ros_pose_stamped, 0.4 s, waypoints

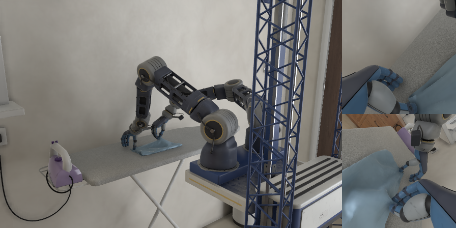R 772 5 921, 6 3 -100, 17 98 4, 0, tips 13 37 103, 17 48 105, 3 45 104, -11 44 102. L 804 167 896, 10 1 -99, -99 -8 -10, 46, tips 13 -10 105, 17 -69 106, 3 -69 105, -10 -69 102. Camera -619 1012 1498, 76 -60 -25, -62 -79 0
right_pose: {position: {x: 0.7721, y: 0.0053, z: 0.9214}, orientation: {x: 0.088, y: 0.996, z: 0.016, w: 0.029}}
right_gripper: {position: 0.0000}
right_thumb: {thumb_x: 0.0133, thumb_y: 0.0367, thumb_z: 0.1026}
right_index: {index_x: 0.0175, index_y: 0.0482, index_z: 0.1050}
right_middle: {middle_x: 0.0033, middle_y: 0.0455, middle_z: 0.1041}
right_ring: {ring_x: -0.0106, ring_y: 0.0440, ring_z: 0.1019}
left_pose: {position: {x: 0.8036, y: 0.1671, z: 0.8964}, orientation: {x: -0.734, y: 0.677, z: -0.034, w: 0.038}}
left_gripper: {position: 0.0462}
left_thumb: {thumb_x: 0.0126, thumb_y: -0.0101, thumb_z: 0.1045}
left_index: {index_x: 0.0174, index_y: -0.0687, index_z: 0.1055}
left_middle: {middle_x: 0.0031, middle_y: -0.0689, middle_z: 0.1053}
left_ring: {ring_x: -0.0104, ring_y: -0.0690, ring_z: 0.1021}

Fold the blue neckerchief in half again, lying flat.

right_pose: {position: {x: 0.7765, y: 0.0047, z: 0.9174}, orientation: {x: 0.088, y: 0.996, z: 0.016, w: 0.028}}
right_thumb: {thumb_x: 0.0134, thumb_y: 0.0427, thumb_z: 0.1007}
right_index: {index_x: 0.0171, index_y: 0.0417, index_z: 0.1029}
right_middle: {middle_x: 0.0033, middle_y: 0.0435, middle_z: 0.1041}
right_ring: {ring_x: -0.0106, ring_y: 0.0424, ring_z: 0.1019}
left_pose: {position: {x: 0.8033, y: 0.1673, z: 0.8945}, orientation: {x: -0.734, y: 0.678, z: -0.033, w: 0.036}}
left_gripper: {position: 0.0479}
left_thumb: {thumb_x: 0.0124, thumb_y: -0.0084, thumb_z: 0.1046}
left_index: {index_x: 0.0173, index_y: -0.0689, index_z: 0.1055}
left_middle: {middle_x: 0.0032, middle_y: -0.0691, middle_z: 0.1053}
left_ring: {ring_x: -0.0104, ring_y: -0.0692, ring_z: 0.1022}
